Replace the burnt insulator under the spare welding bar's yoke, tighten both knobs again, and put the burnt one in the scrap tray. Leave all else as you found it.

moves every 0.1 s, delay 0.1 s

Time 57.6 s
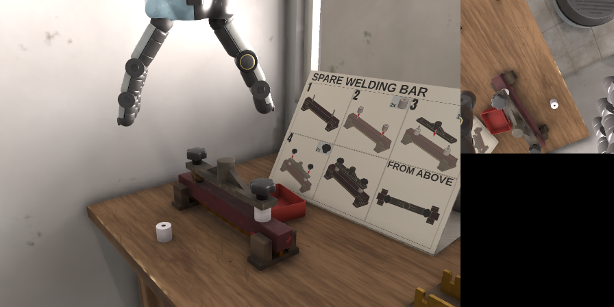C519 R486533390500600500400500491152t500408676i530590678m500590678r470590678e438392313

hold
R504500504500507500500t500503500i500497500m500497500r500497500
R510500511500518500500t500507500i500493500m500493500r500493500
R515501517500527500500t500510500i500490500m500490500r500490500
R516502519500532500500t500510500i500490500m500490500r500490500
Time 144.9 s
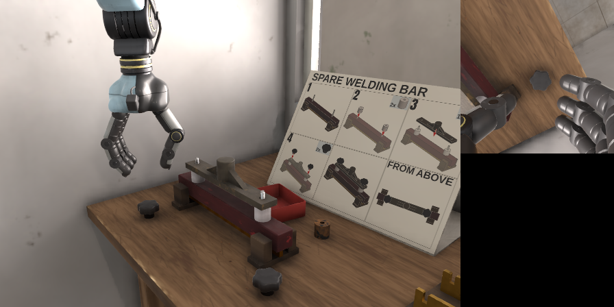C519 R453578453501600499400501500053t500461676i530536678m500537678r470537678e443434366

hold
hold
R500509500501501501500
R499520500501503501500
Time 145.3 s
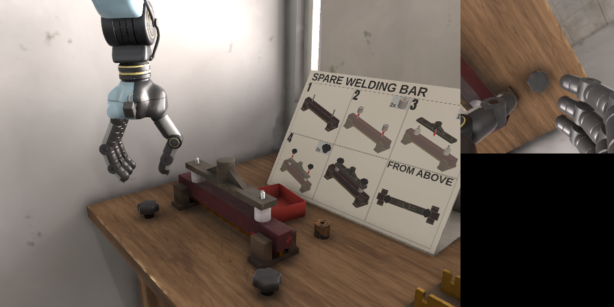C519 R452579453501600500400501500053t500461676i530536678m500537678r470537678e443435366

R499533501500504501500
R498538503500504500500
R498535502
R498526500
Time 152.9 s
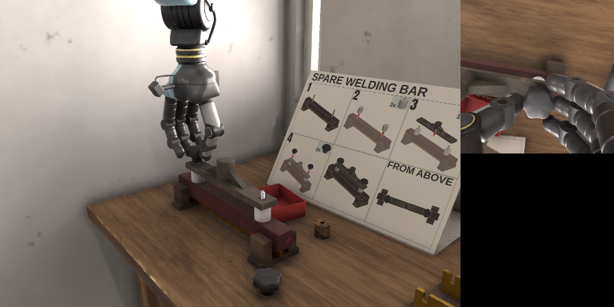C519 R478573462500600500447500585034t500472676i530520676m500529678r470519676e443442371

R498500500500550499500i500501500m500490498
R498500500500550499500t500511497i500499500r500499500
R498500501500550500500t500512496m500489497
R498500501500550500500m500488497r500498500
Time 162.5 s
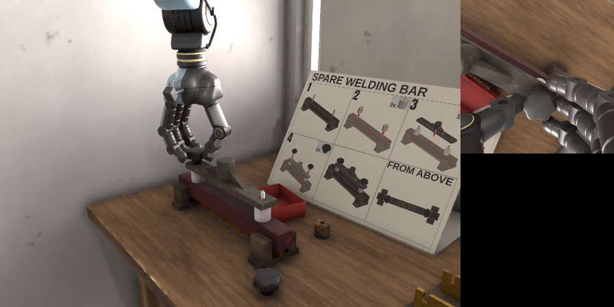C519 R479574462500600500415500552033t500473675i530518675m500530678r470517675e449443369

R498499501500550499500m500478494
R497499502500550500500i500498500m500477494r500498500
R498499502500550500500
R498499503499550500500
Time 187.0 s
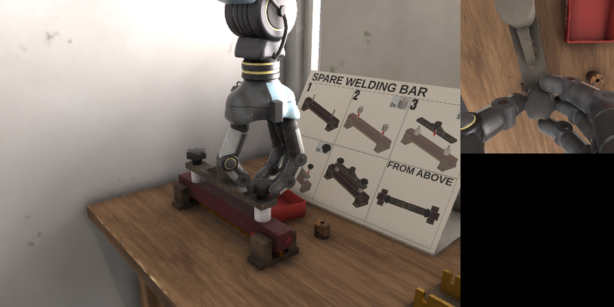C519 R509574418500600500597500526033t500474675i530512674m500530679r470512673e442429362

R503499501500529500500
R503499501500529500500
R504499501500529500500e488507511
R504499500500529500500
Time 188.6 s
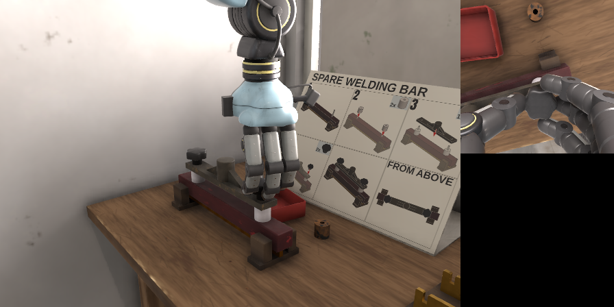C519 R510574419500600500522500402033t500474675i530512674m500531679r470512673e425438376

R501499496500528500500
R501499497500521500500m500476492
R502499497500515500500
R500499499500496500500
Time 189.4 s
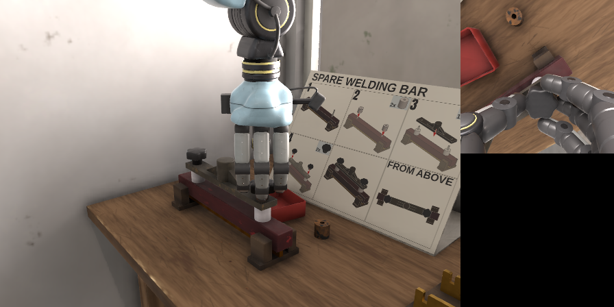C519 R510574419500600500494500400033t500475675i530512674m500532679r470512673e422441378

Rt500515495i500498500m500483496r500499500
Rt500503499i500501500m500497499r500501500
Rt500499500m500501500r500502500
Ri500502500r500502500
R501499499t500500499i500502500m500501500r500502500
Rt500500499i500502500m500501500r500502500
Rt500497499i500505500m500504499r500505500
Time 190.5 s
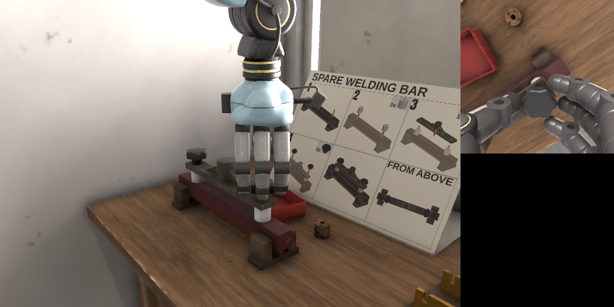C519 R510573419500600500494500400050t500465675i530527676m500538678r470526676e422439377

R505476502500499500500i500504502m500497500
R513483505500497501500t500501500i500502500m500496499
R526492511500494501500i500502500m500497500
R538501513500493500500r500501500
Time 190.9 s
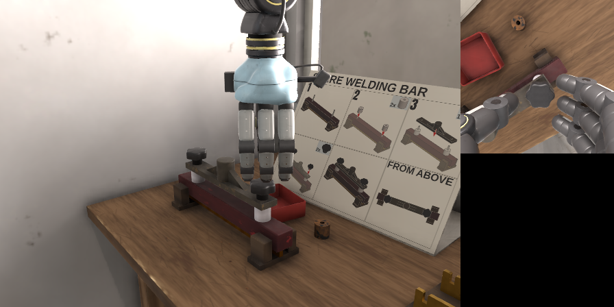C519 R514564420500600500497500400048t500464676i530532678m500535678r470532678e426439376

R542509515500492500500m500499500
R542515515500491500500
R540521514501491500500
R534525512501492500500
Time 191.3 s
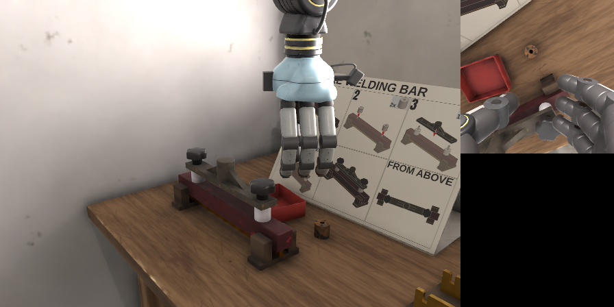C519 R531568426499600499510499400046t500464676i530533678m500534678r470533678e441452377

R522524508501494500500
R510520505501496499500
R502510502
hold
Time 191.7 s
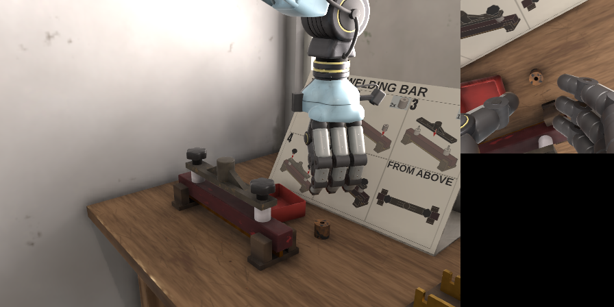C519 R539577429499600499517499402046t500464676i530533678m500534678r470533678e448460378

R500499500
R500500500501500500500
hold
hold
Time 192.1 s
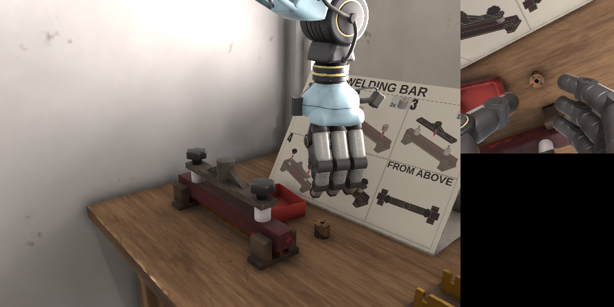C519 R540578429500600500518500402046t500464676i530533678m500534678r470533678e448460378

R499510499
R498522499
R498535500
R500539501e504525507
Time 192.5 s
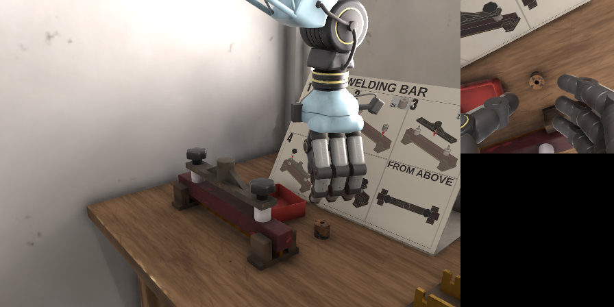C519 R539582429500600500518500402046t500464676i530533678m500534678r470533678e449462378

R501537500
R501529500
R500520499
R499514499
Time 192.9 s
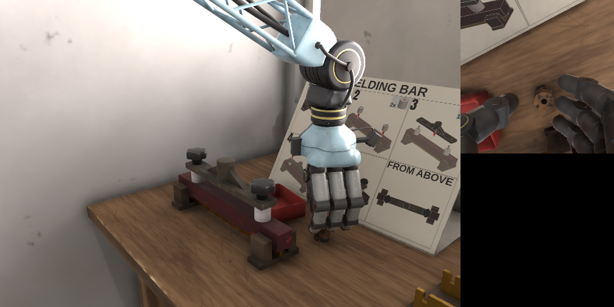C519 R539598429500600500518500402046t500464676i530533678m500534678r470533678e451473381

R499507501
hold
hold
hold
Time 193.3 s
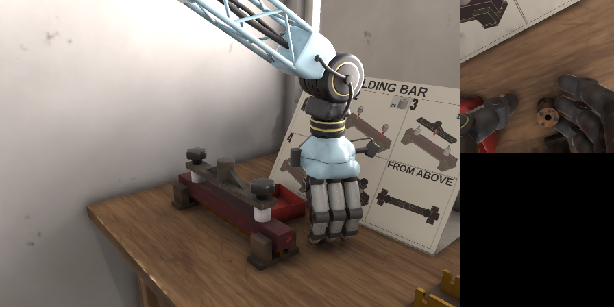C519 R539601429500600500518500402046t500464676i530533678m500534678r470533678e451474381

R500489499
R499476499
R499462500
R500457501499500500500
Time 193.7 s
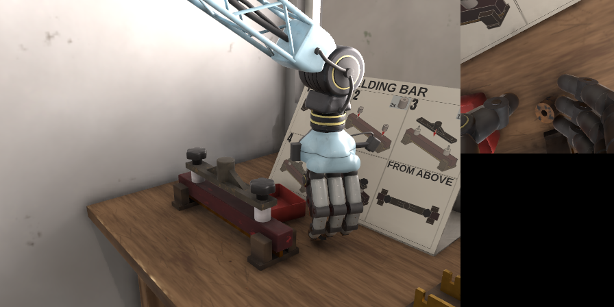C519 R539596429500600501518501402046t500464676i530533678m500534678r470534678e450470380

R501460500
R501469499
R500483499
hold
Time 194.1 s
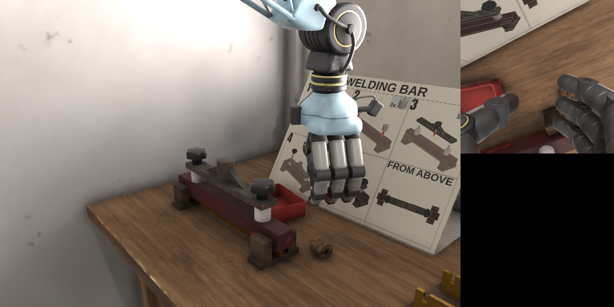C519 R539580429500600500518500402046t500464676i530533678m500534678r470534678e448461379

hold
hold
R498500491500496500500
R495500481500491500500
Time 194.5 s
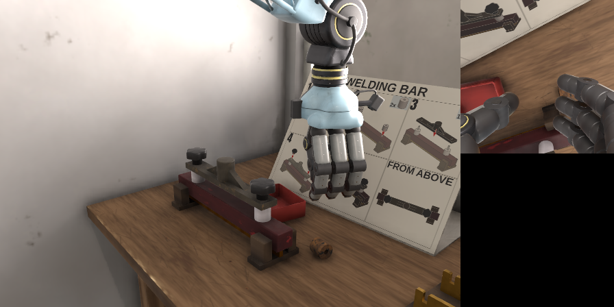C519 R539579429500600500518500402046t500464676i530533678m500534678r470533678e448459378

R494498472500486500500
R494497469500483500500
R494499471500485500500e496479491
R494500478500489500500
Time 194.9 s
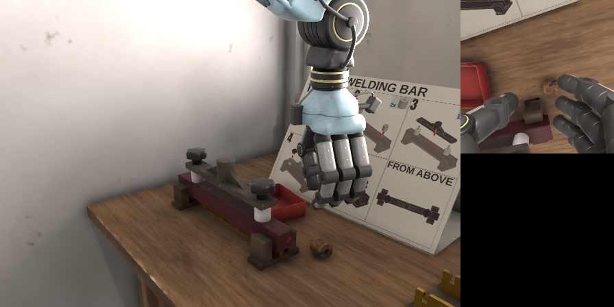C519 R537579419500600500535500407046t500464676i530533678m500534678r470534678e447452375

R496501489500494500500
R499500496
hold
hold
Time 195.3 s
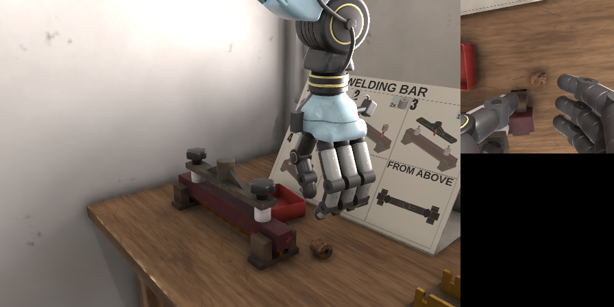C519 R535579413500600501545501411046t500464676i530533678m500534678r470534678e446448373

R501511499499500500500
R503523499
R503535500
R502538500
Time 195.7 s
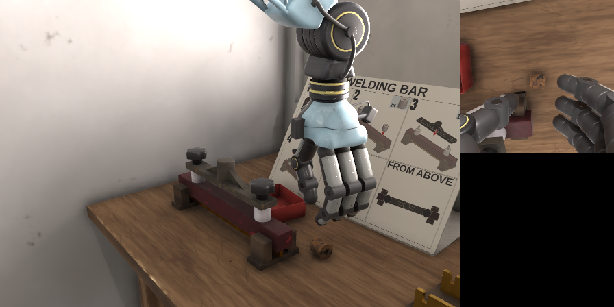C519 R536583413500600500545500411046t500464676i530533678m500534678r470534678e447451374

R500536500
R500529500
R500520499
R500513499
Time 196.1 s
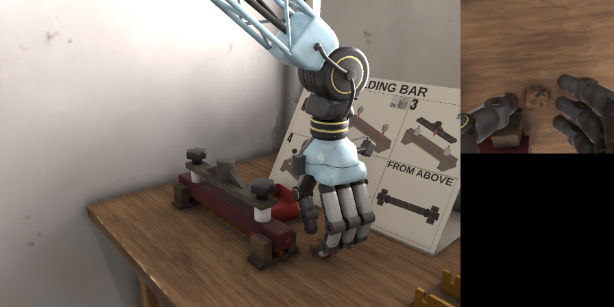C519 R537599413500600499545499411046t500464676i530533678m500534678r470534678e452461377

R500507500
hold
hold
hold
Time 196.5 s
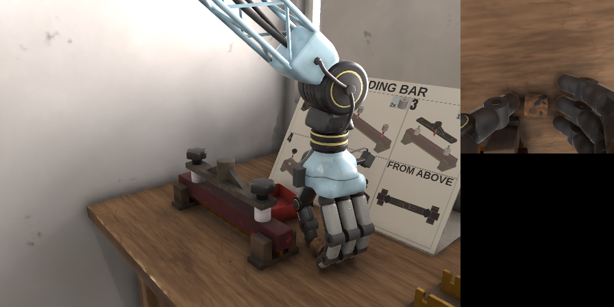C519 R537602413500600500545500411046t500464676i530533678m500534678r470534678e452462377

hold
R499500500t500501500i500498500m500498500r500498500
R498500500t500505500i500495500m500495500r500495500
R498500500t500508500i500491500m500492500r500491500
R498500500t500511500i500489500m500490500r500489500
Rt500512500i500488500m500489500r500488500
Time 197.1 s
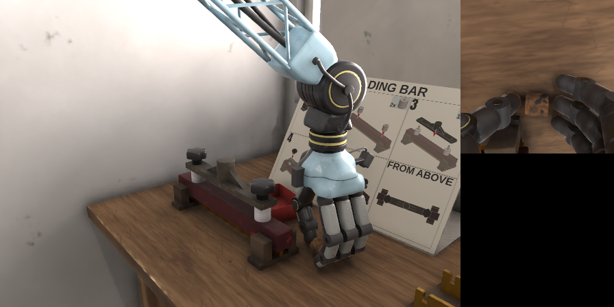C519 R536602413500600500545500411036t500469676i530527678m500528678r470528678e452462377

Rt500502500i500499500m500499500r500499500
Rt500504499i500498499m500498499r500498499
Rt500506498i500498499m500496499r500498499
hold
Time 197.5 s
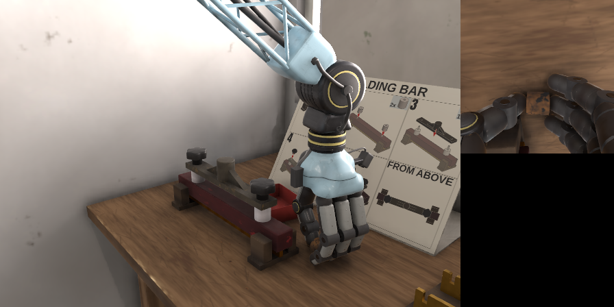C519 R536602413500600500545500411025t500475676i530521678m500524678r470522678e452462377

R500497501t500506498i500497499m500495499r500497499
R499484501t500506498i500497499m500494498r500497499
R499470502m500493498
R497462509
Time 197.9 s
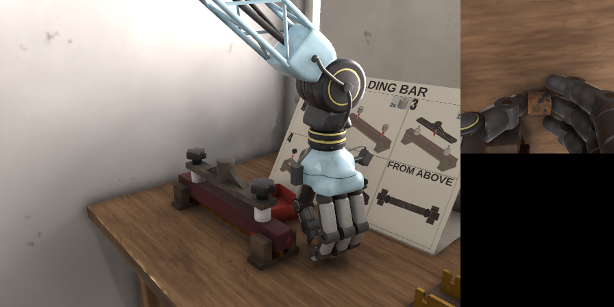C519 R536598413500600500545500411022t500478675i530518677m500524678r470518677e450458376

R494462520500501500500i500499500
R488469535
R484477546500502500500
R481484552500502500500
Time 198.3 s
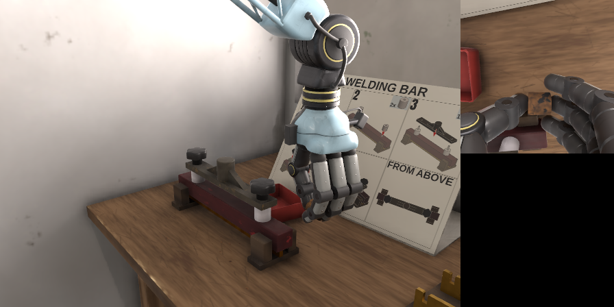C519 R533584421500600500544500410022t500478675i530517677m500524678r470517677e446454376

R481488553500502500500
R480491554500502500500e489523514
R479495554500502500500e491527514
R482498545500502500500e496525511
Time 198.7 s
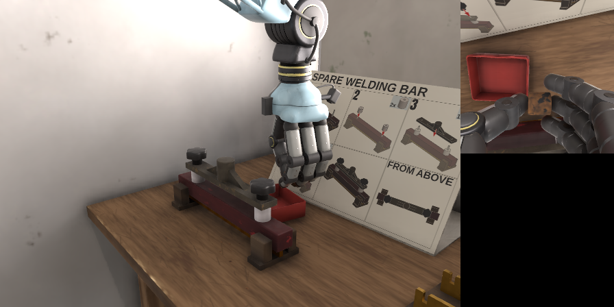C519 R524578446500600499541499409022t500478675i530517677m500524678r470517677e439464383

R488499531e499518506
R495499515e501508502
R499500505e501502500
Re501500500
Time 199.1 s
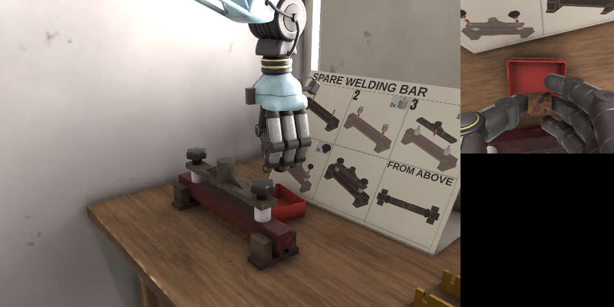C519 R520578457500600499540499408022t500478675i530516677m500524678r470517677e439469385

hold
R500501500501500500500
R499511500501499501500
R498522499
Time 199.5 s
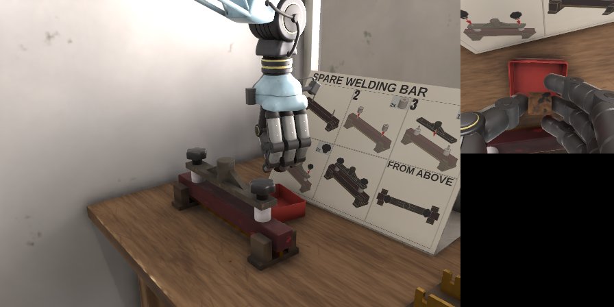C519 R520578458500600500540500408022t500478675i530516677m500524678r470517677e439469385

R498534498501499500500
R497539498501498500500t500504499m500492498
R499535498
R501528499
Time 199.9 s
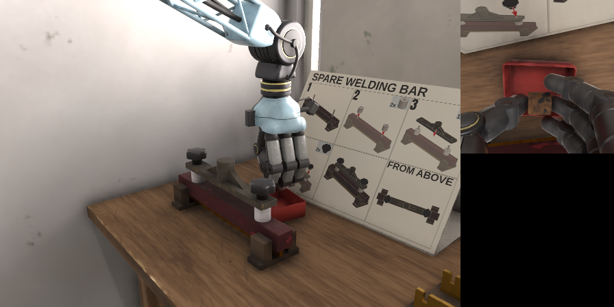C519 R519593457499600501542501409022t500478675i530516677m500524678r470517677e441477386

R501519500
R500513501
R501506500
R501502500
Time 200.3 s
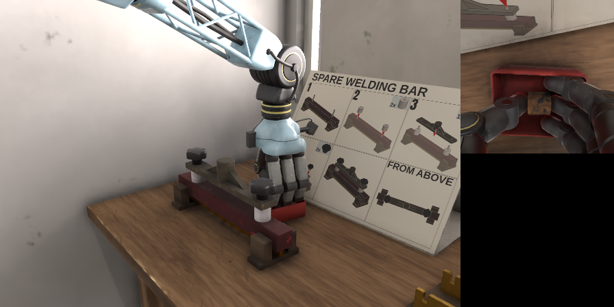C519 R519600457499600501542501409022t500478675i530516677m500523678r470517677e442481387

hold
hold
Rt500502499m500496499
Rt500500501m500499500
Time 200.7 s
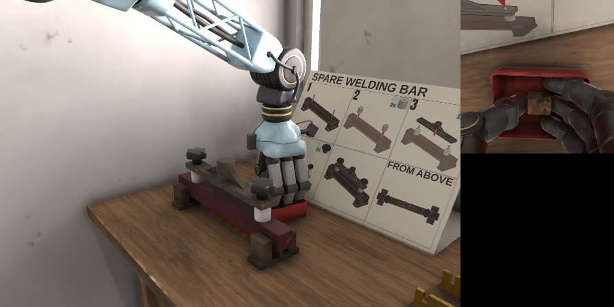C519 R520601457500600501542501409022t500478675i530516677m500523678r470517677e443481387

R500500500t500499500i500501500m500501500r500501500
Rt500499500
Rt500499499i500502500m500501500r500502500
R500498500i500502500m500502500r500502500
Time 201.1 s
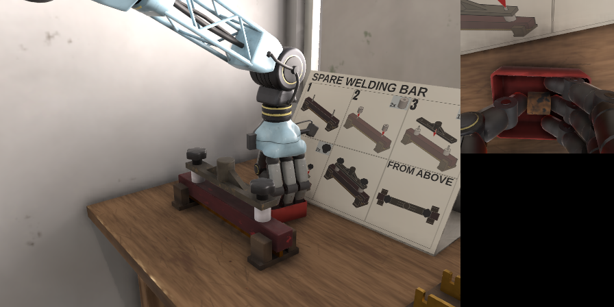C519 R520601457500600501542501409025t500476676i530517677m500524679r470518677e443481387

R501486500t500495499i500506500m500506499r500506500
R501473500t500495501i500508501r500507501
R500466500i500507501m500503500r500507501
R499469500499500500500i500505501m500499500
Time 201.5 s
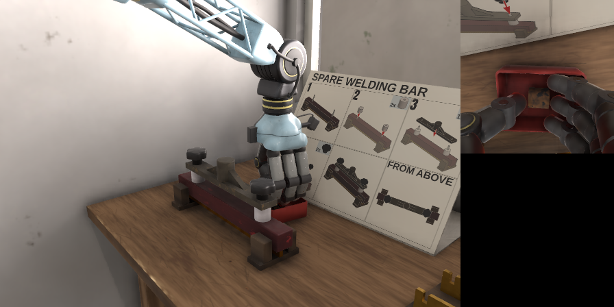C519 R520595457500600501542501409032t500473675i530522677m500529678r470522677e442478386

R500481501t500499500r500503501
R500493500
hold
hold
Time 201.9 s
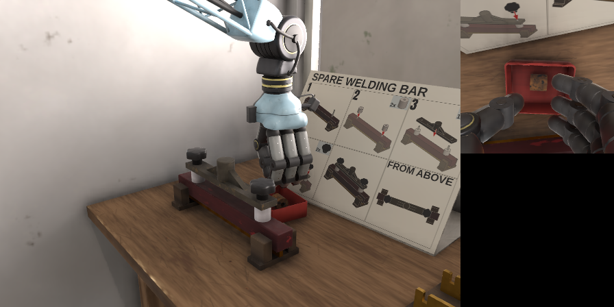C519 R520587457500600500542500409034t500471676i530527678m500528678r470527678e441473385

Ri500501500
R500498500t500498500i500503500m500501500r500502500
R500486499t500494500i500506500m500505500r500506500
R499470498t500491500i500509500m500508500r500509500
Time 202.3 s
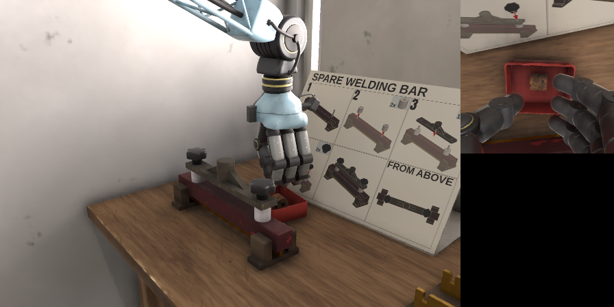C519 R520585457500600500542500409037t500469676i530529678m500529678r470529678e441472385

R498456497t500489500i500511500m500511500r500511500e490475496
R497450494t500488500i500511500m500511500r500511500
R493449489t500488500i500512500m500512500r500512500
R490450482t500487500i500512500m500512500r500512500
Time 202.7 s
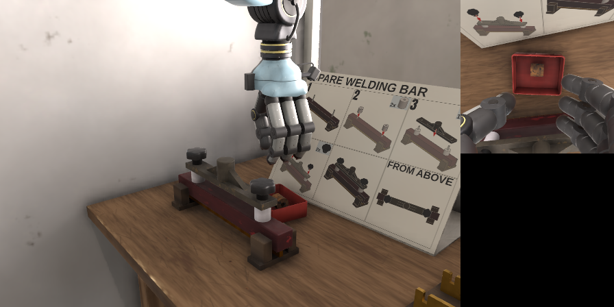C519 R519568456500600501542501409058t500458676i530540678m500540678r470540678e437463384

R483456474
R479463469
R477473468
R481483471
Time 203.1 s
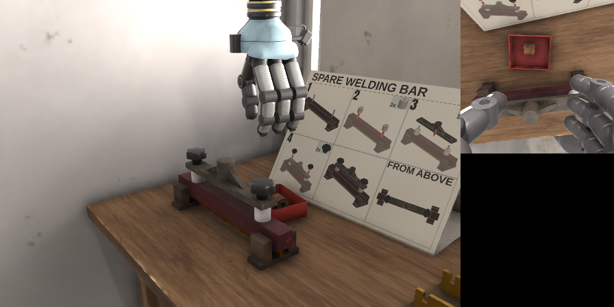C519 R512551445500600501542501409078t500448676i530550678m500550678r470550678e428443378

R488493482
hold
hold
hold
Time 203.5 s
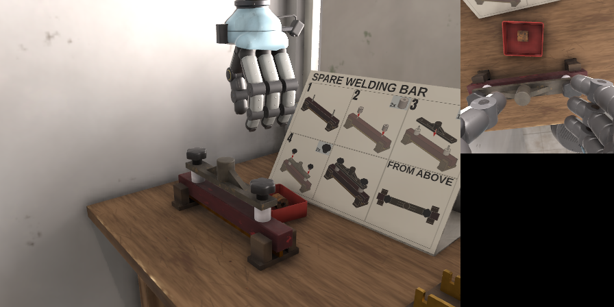C519 R508548438500600501542501409079t500448676i530550678m500550678r470550678e422434374

hold
hold
R500500500
hold
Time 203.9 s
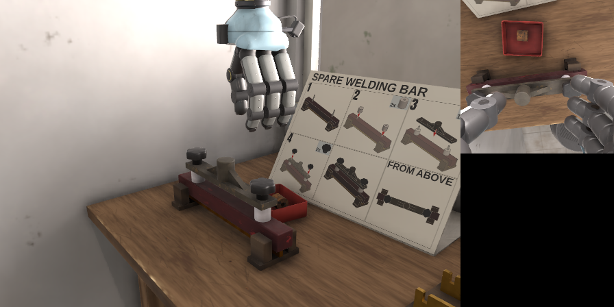C519 R508548438500600500542500409079t500448676i530550678m500550678r470550678e422434374

hold
hold
hold
hold
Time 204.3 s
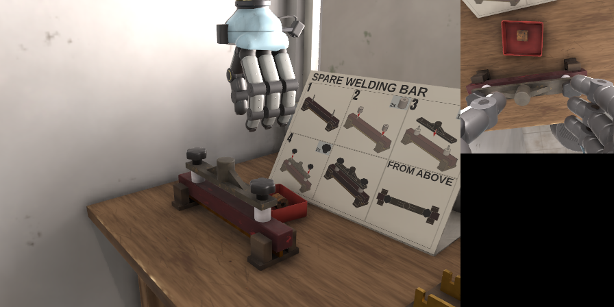C519 R508548438500600500542500409079t500448676i530550678m500550678r470550678e422434374

hold
hold
hold
hold
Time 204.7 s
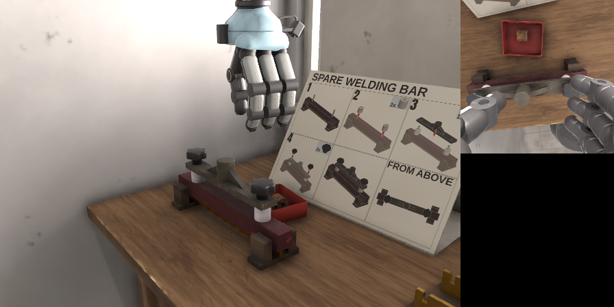C519 R508548438500600500542500409079t500448676i530550678m500550678r470550678e422434374

done
